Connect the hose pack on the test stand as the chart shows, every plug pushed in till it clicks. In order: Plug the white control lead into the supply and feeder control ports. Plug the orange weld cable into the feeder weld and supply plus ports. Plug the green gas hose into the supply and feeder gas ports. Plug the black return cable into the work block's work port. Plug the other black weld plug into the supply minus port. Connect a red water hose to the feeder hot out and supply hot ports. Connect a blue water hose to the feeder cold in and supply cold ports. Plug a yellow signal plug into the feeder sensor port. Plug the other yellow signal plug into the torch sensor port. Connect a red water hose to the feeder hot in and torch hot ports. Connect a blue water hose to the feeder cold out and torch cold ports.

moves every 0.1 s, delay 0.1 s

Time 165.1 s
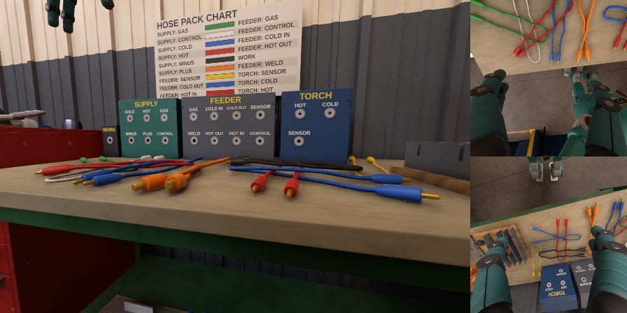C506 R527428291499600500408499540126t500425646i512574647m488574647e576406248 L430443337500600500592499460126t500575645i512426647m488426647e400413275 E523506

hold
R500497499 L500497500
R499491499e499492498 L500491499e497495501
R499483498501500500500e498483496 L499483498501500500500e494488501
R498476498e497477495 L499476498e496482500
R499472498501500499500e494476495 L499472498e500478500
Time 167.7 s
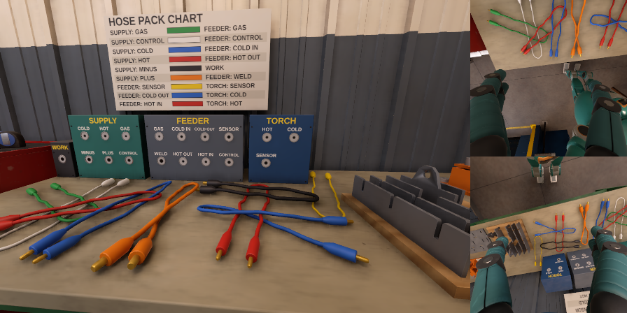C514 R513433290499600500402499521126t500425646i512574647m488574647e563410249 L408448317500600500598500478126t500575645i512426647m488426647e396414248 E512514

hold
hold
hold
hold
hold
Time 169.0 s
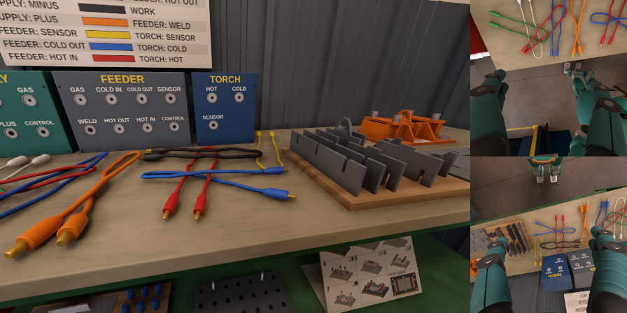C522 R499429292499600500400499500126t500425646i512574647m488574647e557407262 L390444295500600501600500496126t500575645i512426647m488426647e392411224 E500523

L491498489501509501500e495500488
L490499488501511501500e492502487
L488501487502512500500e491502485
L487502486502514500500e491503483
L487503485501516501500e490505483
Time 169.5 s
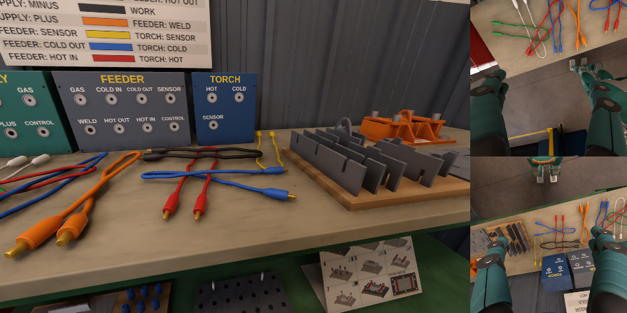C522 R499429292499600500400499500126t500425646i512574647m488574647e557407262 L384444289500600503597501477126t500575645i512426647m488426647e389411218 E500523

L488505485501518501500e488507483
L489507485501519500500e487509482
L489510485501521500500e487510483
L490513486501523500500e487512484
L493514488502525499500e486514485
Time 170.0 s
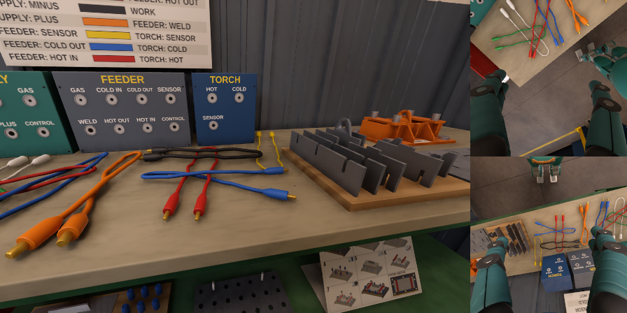C522 R499429292499600500400499500126t500425646i512574647m488574647e557407262 L378448281501600506582502443126t500575645i512426647m488426647e382416208 E500523

L496516490502526499500e486516488
L498517492501528500500e486517490
L501519494501530500500e486518493
L504519496502531500500e486518494
L508521498502532501500e487519498
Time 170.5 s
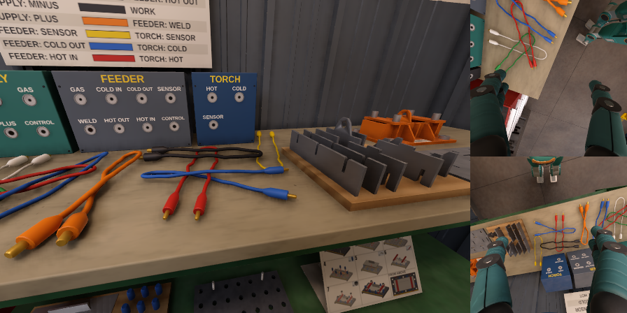C522 R499429292499600500400499500126t500425646i512574647m488574647e557407262 L377457276506599508543504410126t500575645i512426647m488426647e375424202 E500523

L511520501502534501500e488519501
L514519503502535501500e488518504
L516516504503535502500e489517505
L518516504503535502500e491516507
L520516505503534503500e493514510
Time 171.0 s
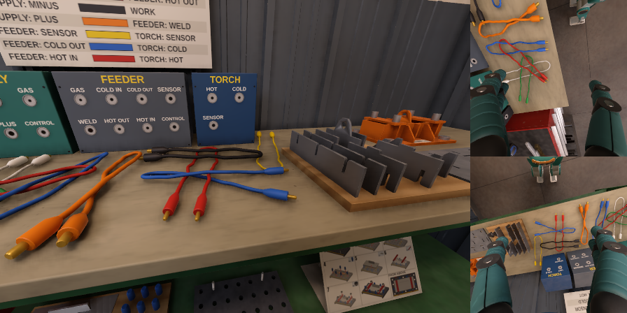C522 R499429292499600500400499500126t500425646i512574647m488574647e557406262 L384467277509599508480510403126t500575645i512426647m488426647e368434202 E500523

L522512506503534504500e494512511
L522509505503533504500e495510512
L522509504503532504500e496509513
L522507504503531504500e497506512
L521506504503529505500e498504512
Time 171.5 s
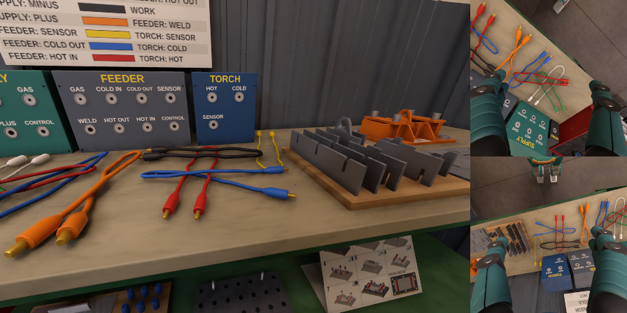C522 R499429292499600500400499500126t500425646i512574647m488574647e557407262 L396473280507599509426511434126t500575645i512426647m488426647e365440209 E500523

L519505504503527505500
L518504503503525505500
L516502501502522505500
L514502501502520504500
L512502501502517504500
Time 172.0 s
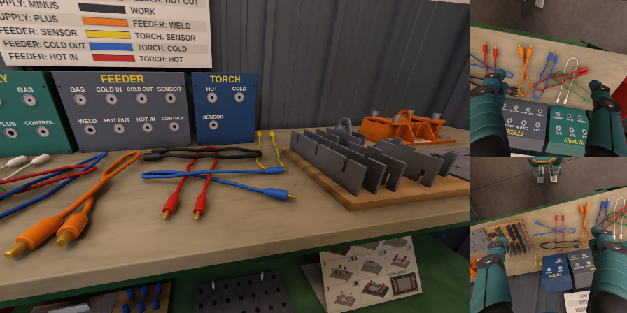C522 R499429292499600500400499500126t500425646i512574647m488574647e557407262 L406475281502599512403505476126t500575645i512426647m488426647e365441215 E500523

L510501500501514504500
L508500500501511503500
L506501500501508502500
L504501500501505501500e502498500
Le501497499
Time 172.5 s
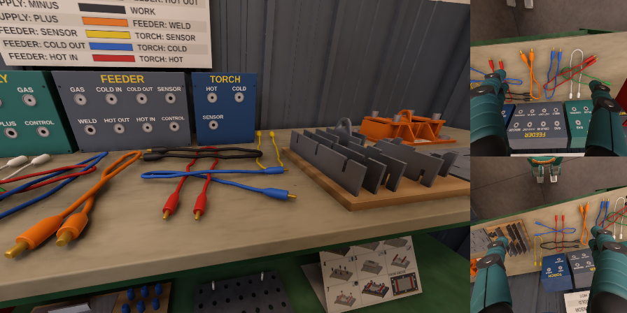C522 R499429292499600500400499500126t500425646i512574647m488574647e557407262 L410476281500599514400500498126t500575645i512426647m488426647e365442218 E500523

hold
hold
hold
hold
R501501501
R506504505500499500500
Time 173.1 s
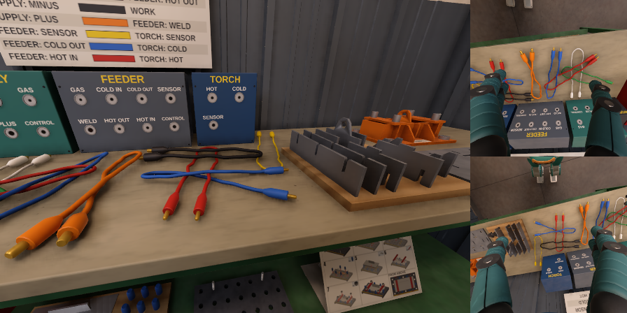C522 R499429292499600500400499500126t500425646i512574647m488574647e557407262 L411476281500599514400500499126t500575645i512426647m488426647e365441218 E500523

R514510511501498501500
R523517517502496502500
R532524522502494502500
R539532524503493502500
R544538524504492502500e549521506
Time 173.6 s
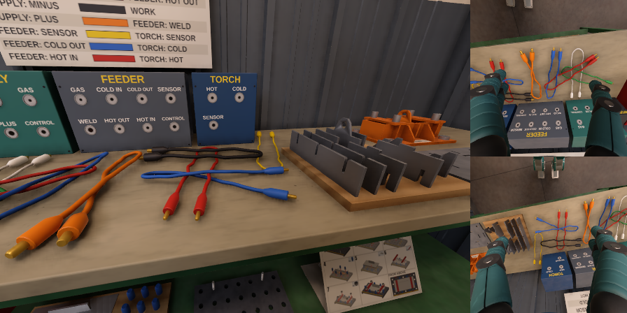C522 R508436299497600502400498494126t500425646i512574647m488574647e568411266 L411476281500599514400500499126t500575645i512426647m488426647e365441218 E500523

R547542521504491501500e551523501
R548545516504490500500e551526497
R547546510504490500500e551527492
R544545504503491500500e546526489
R538541500503492499500e540521485
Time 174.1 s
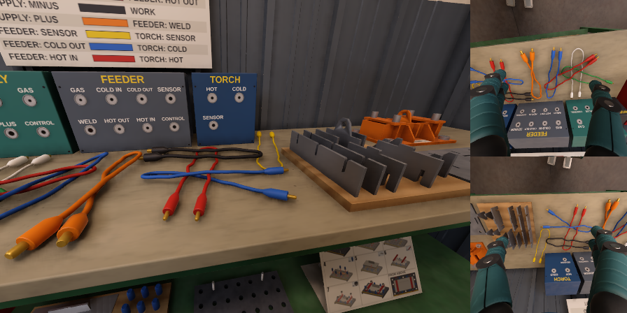C522 R533459308495599510403497477126t500425646i512574647m488574647e595425265 L411476281500599514400500499126t500575645i512426647m488426647e365441218 E500523

R531531496503493499500e531516485
R523525495502494499500
R514516497501496499500
R506507498
hold
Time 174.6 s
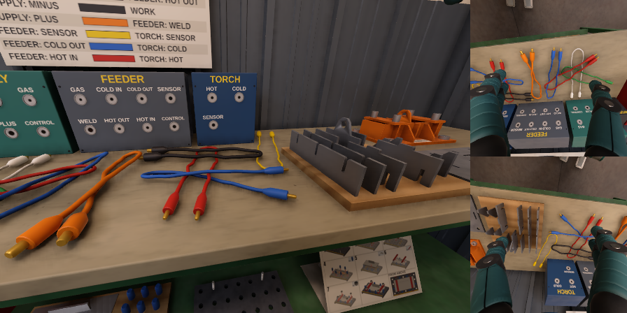C522 R548475307495599513406500465126t500425646i512574647m488574647e611433259 L411476281500599514400500499126t500575645i512426647m488426647e365441218 E500523

hold
hold
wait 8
R500501500500501500500t500501500i500499500m500499500
R497503501500506500500t500509500i500491500m500491500
R493506501499513500500t500512500i500488500m500488500
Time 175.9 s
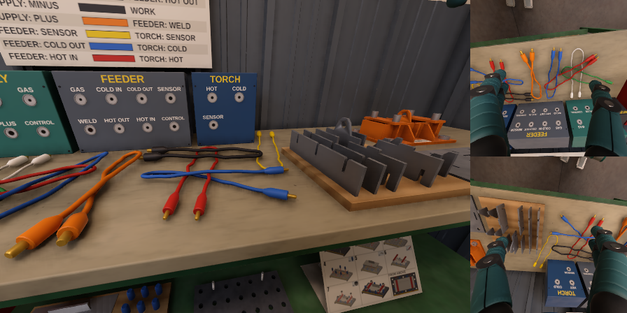C522 R548476307495599513406500466126t500425646i512573647m488573647e611433259 L411476281500599514400500499126t500575645i512426647m488426647e365441218 E500523

R489510501498522500500t500511500i500489500m500489500
R486513502498529499500t500508499i500490499m500490499
R484514502498536499500t500507500i500489500m500489500e482494512
R484514502498541500500t500506500i500489500m500489500e482494511
R486512501498543501500t500506500i500488500m500488500e483497511
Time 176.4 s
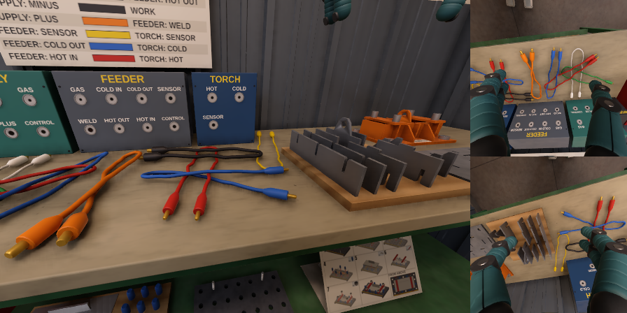C522 R542481308501599511400500510099t500440646i512556647m488556647e605432264 L411476281500599514400500499126t500575645i512426647m488426647e365441218 E500523

R488511501498543501500t500507500i500489497m500489497e485497509
R489510502498543502500t500508499i500489492m500489492e486496507
R489510502499544502500t500508500i500488486m500488486
R489509501499544502500t500509498i500488487m500488487
R489510501499544502500t500509494i500489491m500489491
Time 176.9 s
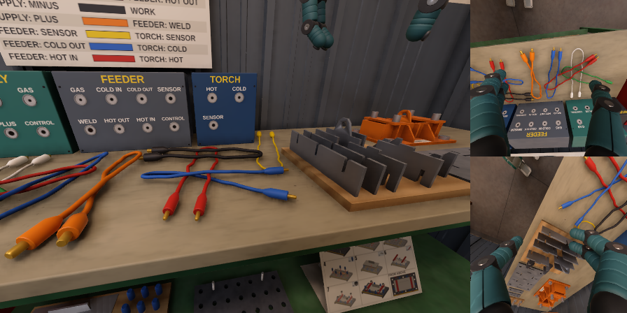C522 R536488308505600504438500579070t500451645i512538640m488538640e596431269 L411476281500599514400500499126t500575645i512426647m488426647e365441218 E500523

R489510502500543503500t500509490i500489496m500489496e491496503
R487513502500542503500t500510487i500491499m500491499
R484515502500538502500t500511489
R482517502500532502500t500509493i500496500
R483516502501523502500t500507498m500498500
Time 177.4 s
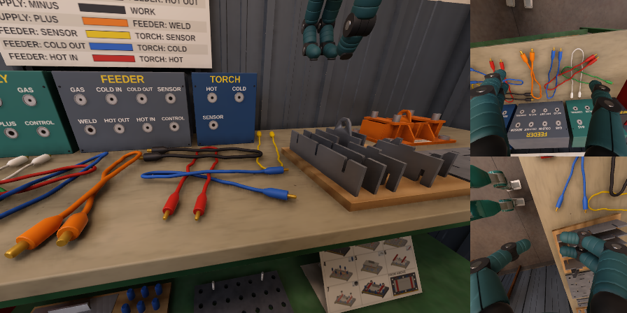C522 R528494309502600500511500599039t500467632i512523631m488523631e591430272 L411476281500599514400500499126t500575645i512426647m488426647e365441218 E500523

R486514501501516501500t500506500
R492508500t500505500
R497503500500502500500t500504499
Rt500505499i500497499m500498499
Rt500501500i500499500m500499500
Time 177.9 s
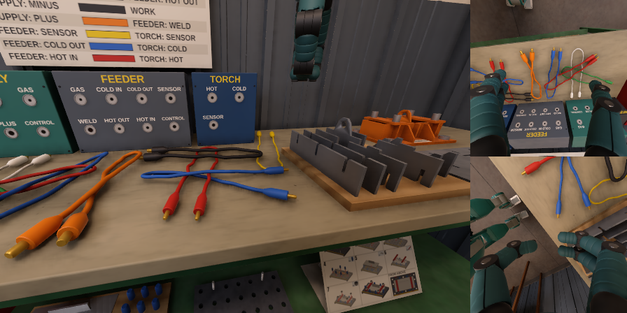C522 R522500310500600500536500593028t500476629i512521631m488521631e586431274 L411476281500599514400500499126t500575645i512426647m488426647e365441218 E500523

Rt500501501i500501500m500501500
Rm500501500 B506501503
B518504508
B531507513
B542510518
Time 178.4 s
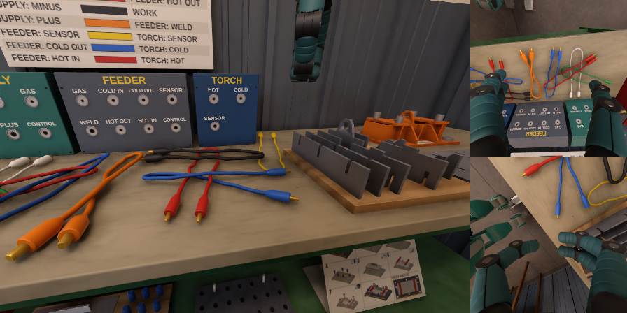C522 R522499310500600501536499593026t500478630i512521631m488521630e586431276 L411476281500599515400500499126t500575645i512426647m488426647e365441219 E500523

B551512522
B557513524
B561514526
L500500501 B562514527
B560514526
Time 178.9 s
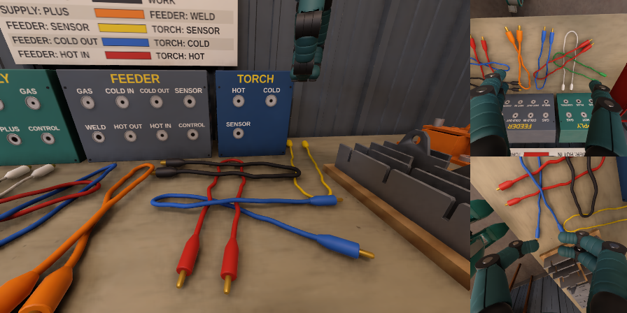C522 R522500310500600500536500593026t500478630i512521631m488521630e586431275 L411476281500599514400500499126t500575645i512426647m488426647e365441218 E500523

B555513524
B549512521
B540509518
B529506513
B516504507
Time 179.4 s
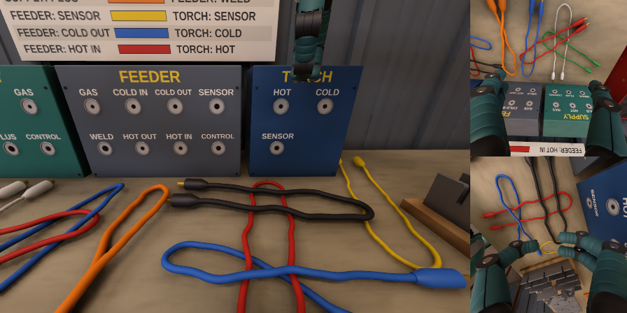C523 R522500310500600500536500593026t500478630i512521631m488521630e587431274 L411476281500599514400500499126t500575645i512426647m488426647e365441217 E500523

hold
hold
hold
hold
hold
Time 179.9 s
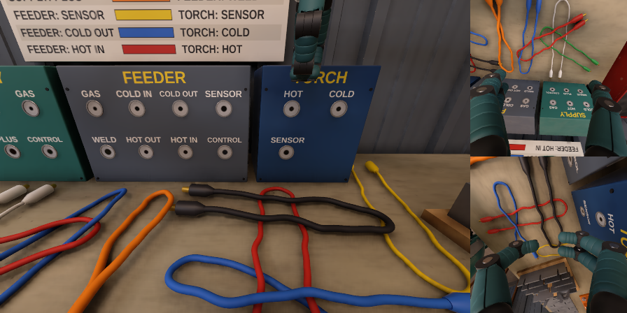C522 R522499310500600500536500593026t500478630i512521631m488521630e586431275 L411476281500599515400500499126t500575645i512426647m488426647e365441218 E500523

hold
hold
hold
hold
hold
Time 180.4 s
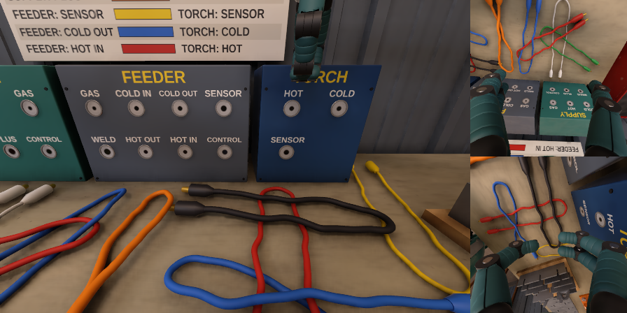C522 R522500310500600500536500593026t500478630i512521631m488521630e586431274 L411476281500599514400500499126t500575645i512426647m488426647e365441218 E500523

R504507501500501500500
R510514501500502500500
R516523502500503500500
R521530503500504500500
R526539503500505500500
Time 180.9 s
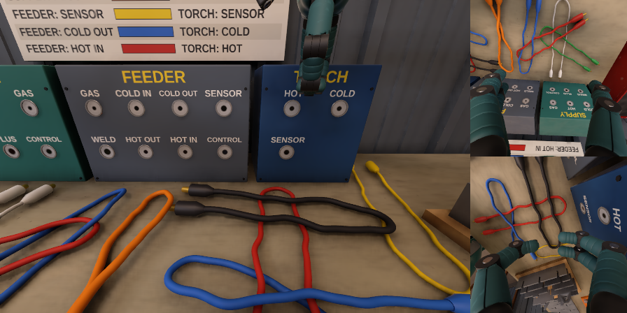C522 R526505310500600500538500592026t500478630i512521631m488521630e589434274 L411476281500599514400500499126t500575645i512426647m488426647e365441218 E500523

R529544504500507500500e519518498
R530546504500507501500e518518497
R530544504500506501500
R527539503501505500500
R522533503501505500500
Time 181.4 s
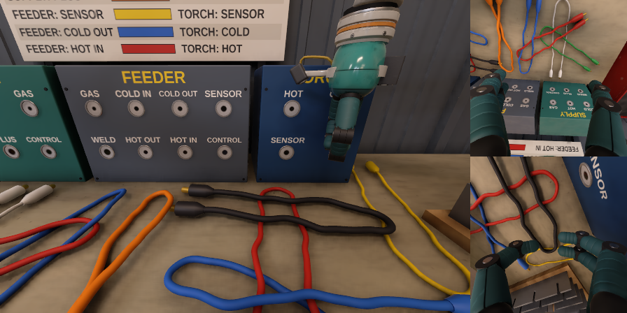C522 R541528312500600499549501587026t500478630i512521631m488521630e599444273 L411476281500599514400500499126t500575645i512426647m488426647e365441218 E500523

R516524502500504500500
R511516502
R505508501
hold
R500500500
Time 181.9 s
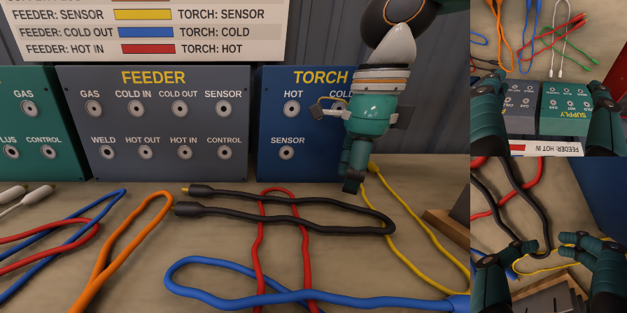C522 R549540313500600500553501585026t500478630i512521631m488521630e603450273 L411476281500599514400500499126t500575645i512426647m488426647e365441218 E500523

hold
R500502500
R500510498
R501518497500499500500
R501524496501498500500
R501526497501498499500e496510505
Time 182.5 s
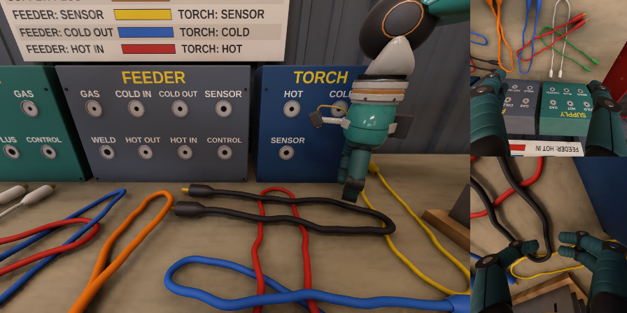C522 R549544312500600500553500585026t500478630i512521631m488521630e603453273 L411476281500599514400500499126t500575645i512426647m488426647e365441218 E500523

R500524498e495509506
R500519500e496509504
R500511500
Rt500504501i500497501m500497501
Ri500496501m500496501
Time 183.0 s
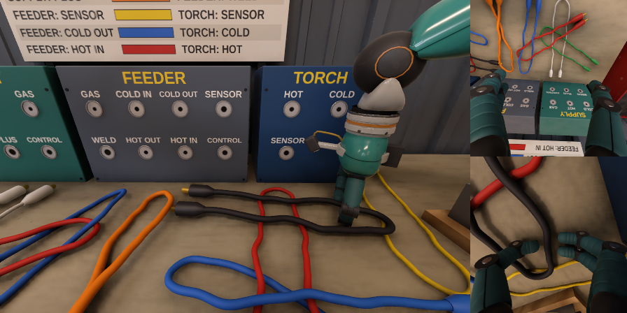C522 R550554312500600501551499586025t500478628i512521630m488521630e601457275 L411476281500599515400500499126t500575645i512426647m488426647e365441218 E500523

hold
Rt500503501i500496501m500496501
Ri500496501m500496501
hold
Rt500502501i500496501m500496501
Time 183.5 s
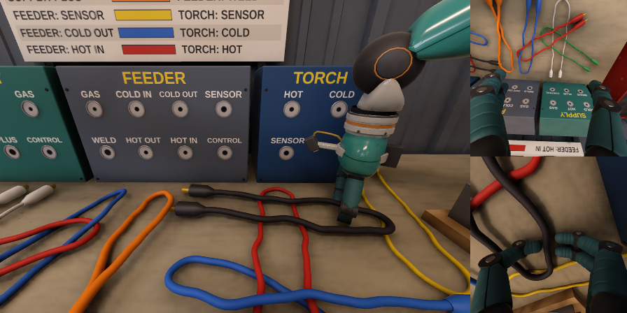C522 R549554312500600501551499586016t500483628i512516629m488516629e601457275 L411476281500599514400500499126t500575645i512426647m488426647e365441218 E500523

hold
Rt500502502i500497502m500497502
Rt500503502i500497502m500497502
Ri500496501m500497501
Rt500503501i500496501m500496501
Rt500499501i500496501
Ri500495501m500495501
hold
Ri500495500m500495500
